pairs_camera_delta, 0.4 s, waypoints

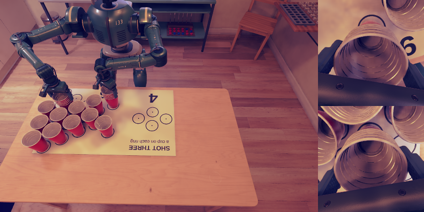R -566 -47 1062, -1 58 81, -100 -2 0, 93. L -299 -84 1092, -1 58 82, -81 -48 33, 94. Base. Camera 975, 1 -58 -81

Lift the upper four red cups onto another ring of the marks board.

R: position x=+1 y=-5 z=-9 grip=-1 | L: position x=+0 y=-7 z=-8 rotation rx=+0.0 ry=+0.0 rz=+0.0 grip=-1 | base forward=+0 left=+0 turn_left=+0.0
